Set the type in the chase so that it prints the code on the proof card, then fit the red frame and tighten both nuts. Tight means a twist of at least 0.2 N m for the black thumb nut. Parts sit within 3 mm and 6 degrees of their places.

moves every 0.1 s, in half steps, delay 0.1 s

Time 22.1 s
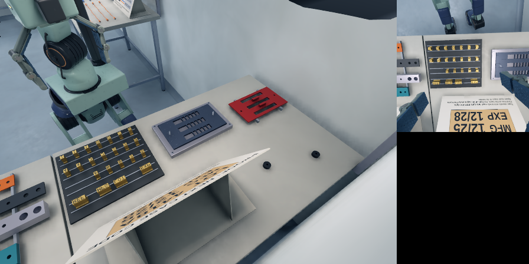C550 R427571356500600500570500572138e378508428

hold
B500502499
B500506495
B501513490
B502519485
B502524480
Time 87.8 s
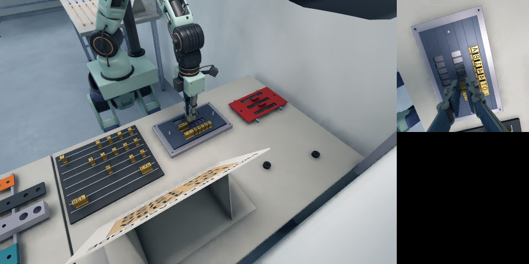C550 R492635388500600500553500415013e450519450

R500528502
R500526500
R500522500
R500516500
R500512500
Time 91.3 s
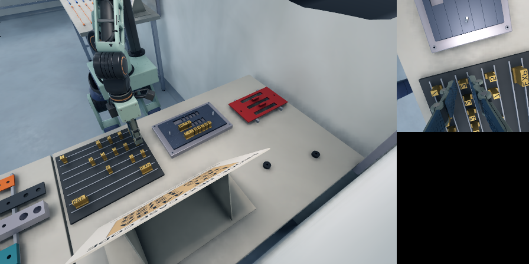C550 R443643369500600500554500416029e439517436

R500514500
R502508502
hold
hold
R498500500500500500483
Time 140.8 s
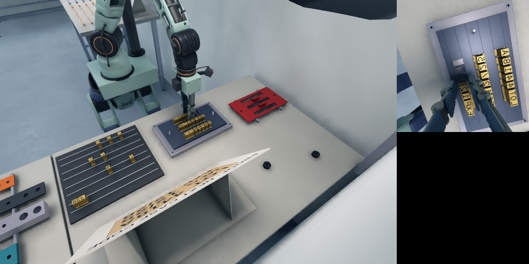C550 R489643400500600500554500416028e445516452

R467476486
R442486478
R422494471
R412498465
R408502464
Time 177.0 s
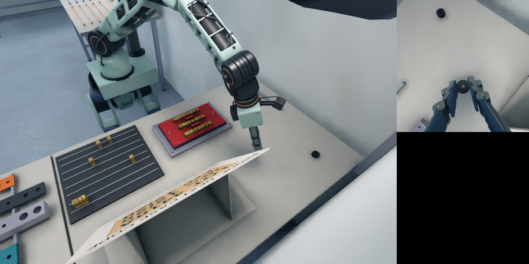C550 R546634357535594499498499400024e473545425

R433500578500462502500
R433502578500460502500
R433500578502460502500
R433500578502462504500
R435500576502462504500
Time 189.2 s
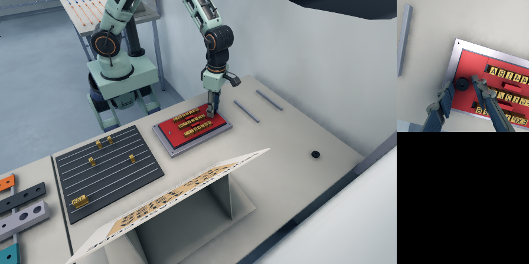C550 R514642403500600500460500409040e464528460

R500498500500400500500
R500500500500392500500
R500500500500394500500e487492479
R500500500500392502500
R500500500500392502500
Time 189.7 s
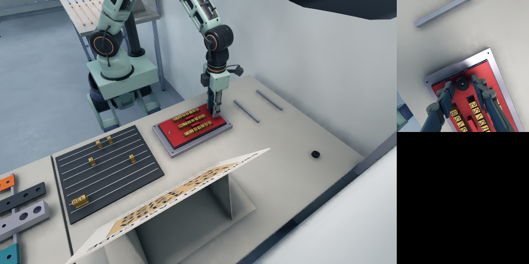C550 R514642403500600500546500411040e460525453

R502500500500394500500
R500500500500394500500
R500500500500392500500
R500500500500392500500
R500500500500394500500
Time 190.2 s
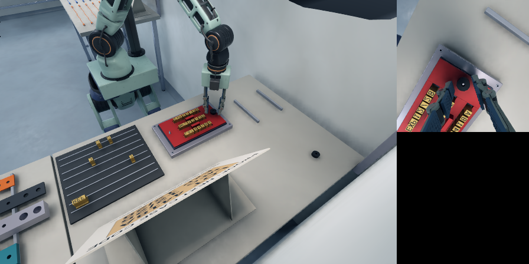C550 R514642403500600500600500493040e456523446

R500500502500392500500
R500500500500392500500
R500500500500392502500
R500500500500394502500
R500500500500392500500e493500482
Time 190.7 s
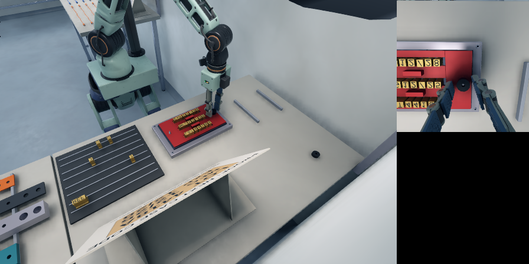C550 R514642403500600499559500581040e452522440

R500500500500392500500
R500500500500392500500
R500500500500394500500
R500500500500394500500
R500500500500394500500
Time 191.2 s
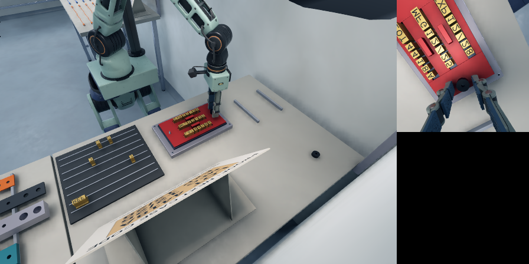C550 R514642403500600500462500593040e449522434

R500500500500392502500
R500500500500392500500
R500500500500392500500
R500500500500392500500
R502500502500416500500e495502488
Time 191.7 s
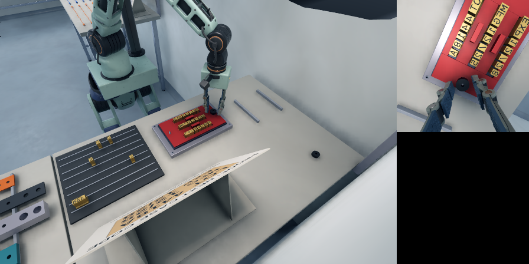C550 R514642403500600500401500517040e446522428

R500500500500460500500
hold
hold
R500500500500502500461
hold
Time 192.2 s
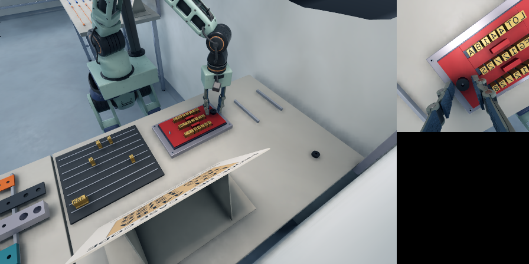C550 R514642403500600500402500479040e446522426

hold
hold
hold
hold
R500500500500524500500
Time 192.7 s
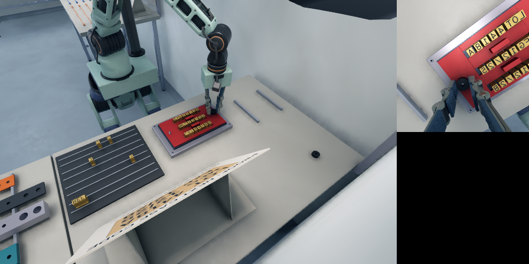C550 R514642403500600500402500479025e446522426

R500500500500568500500
R500500500500600500500
R500500500500610500500
R498502500500612500500
R498502500500610500500
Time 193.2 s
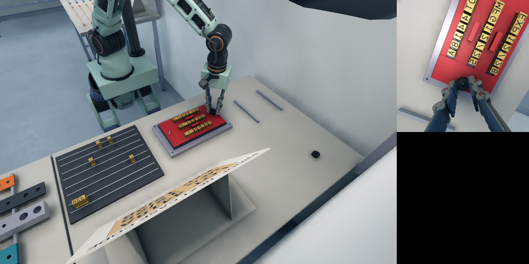C550 R514642403500600500406500533024e447522430

R498502500500610500500
R498502500500612500500
R498502500500610500500
R498502500500610500500
R498502500500612500500
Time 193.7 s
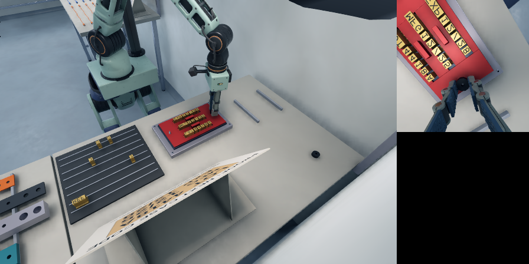C550 R515642403500600500490500600024e450522436

R498502500500610500500
R498502500500612500500e514502527
R498502500500612500500
R498502500500612500500
R498502500500610500500
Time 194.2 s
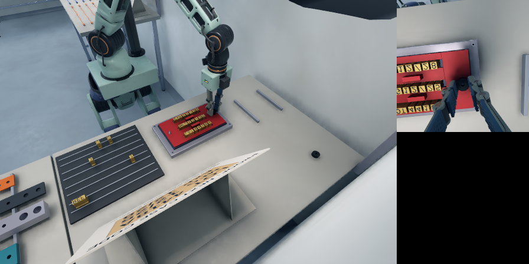C550 R515642403500600500582500558024e454522442

R498502500500610500500
R498502500500610498500
R498502500500610498500
R498502500500612500500
R498502500500610500500e518510533
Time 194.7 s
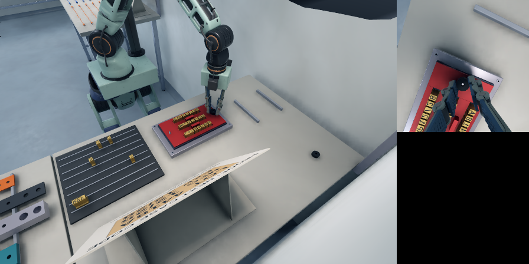C550 R514642403500600500595500468024e457523448

R498502500500610500500
R498502500500608500500
R498502500500612500500
R498502500500610500500
R498502500500612502500
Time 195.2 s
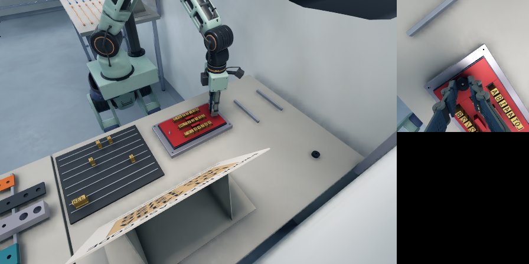C550 R514642403501600500521500402024e461526456

R500502498500586502500
R500502498500540500500
hold
hold
R498502498500500500515
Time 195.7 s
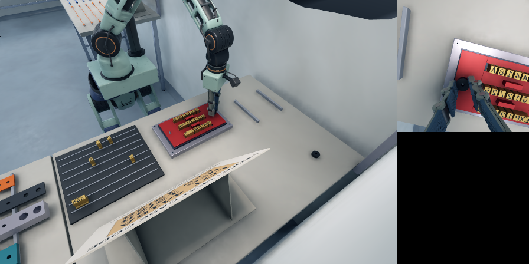C550 R514642403500600500453500412024e465528461

hold
hold
hold
R502498500498492500500
R502498500498454500500
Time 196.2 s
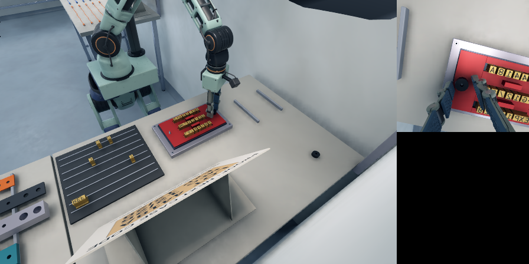C550 R514642403500600500452500412039e464528461

R500500502500412502500
R500500500500394502500
R502500500500390500500
R500500500500390500500
R500500500500390500500
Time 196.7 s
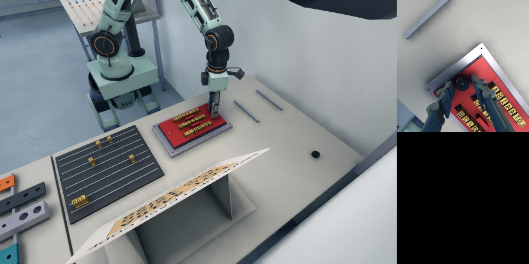C550 R514642403500600499526500403039e461526455

R500500500502388500500
R500500500502390500500e489494477
R500500500500392500500
R500500502500390500500
R500500500500390500500
